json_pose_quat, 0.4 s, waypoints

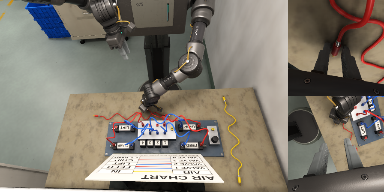R 419 -114 493, 11 21 -97, 99 -11 9, 30. L 458 -74 18, -20 -23 -95, 76 -65 0, 22. Base. Camera 948 51 1048, -49 -12 -87, -5 99 -11
{"right": {"position": [0.419, -0.114, 0.493], "rotation": [0.039, -0.737, -0.665, -0.112], "gripper": 0.030}, "left": {"position": [0.458, -0.074, 0.018], "rotation": [0.063, 0.898, 0.413, -0.138], "gripper": 0.022}, "base": [0.000, 0.000, 0.000]}

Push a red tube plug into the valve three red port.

{"left": {"gripper": 0.000}}
